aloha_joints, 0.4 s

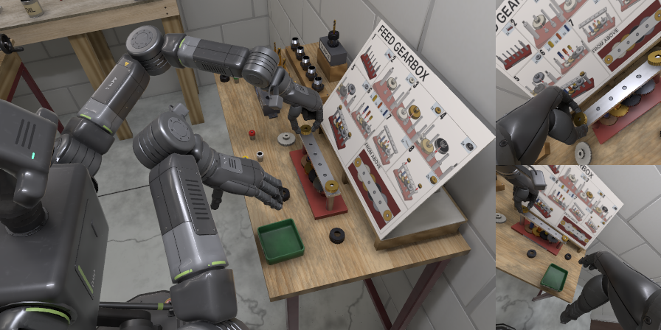R joints 118 15 -68 107 -104 111 -94, 437 10 211, 0 0 -100, 100 0 0, 96, tips 15 -12 123, 21 106 124, 4 106 125, -13 107 122, -28 104 102. L joints 130 48 -114 88 87 -59 39, 626 277 110, 0 0 -100, -100 4 0, 13, tips 15 -27 124, 15 -65 125, 7 -44 69, -10 -41 61, -21 -40 56. Torso joints 182. Base. Camera 440 -418 782, 2 67 -74, 98 -14 -10
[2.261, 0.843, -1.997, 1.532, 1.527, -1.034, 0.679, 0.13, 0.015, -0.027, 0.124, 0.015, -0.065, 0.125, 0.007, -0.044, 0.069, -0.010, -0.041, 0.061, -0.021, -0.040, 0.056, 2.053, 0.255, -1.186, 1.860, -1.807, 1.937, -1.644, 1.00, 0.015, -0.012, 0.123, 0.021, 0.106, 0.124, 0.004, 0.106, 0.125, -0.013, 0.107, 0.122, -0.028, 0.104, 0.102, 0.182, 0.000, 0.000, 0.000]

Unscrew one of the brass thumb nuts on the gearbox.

[2.312, 0.649, -2.101, 1.502, 1.386, -1.356, 1.461, 0.00, 0.015, -0.036, 0.122, 0.017, -0.053, 0.122, 0.007, -0.044, 0.065, -0.010, -0.041, 0.058, -0.021, -0.040, 0.053, 2.054, 0.255, -1.185, 1.862, -1.807, 1.938, -1.641, 1.00, 0.015, -0.012, 0.123, 0.021, 0.106, 0.124, 0.004, 0.106, 0.125, -0.013, 0.107, 0.122, -0.028, 0.104, 0.102, 0.181, 0.000, 0.000, 0.000]
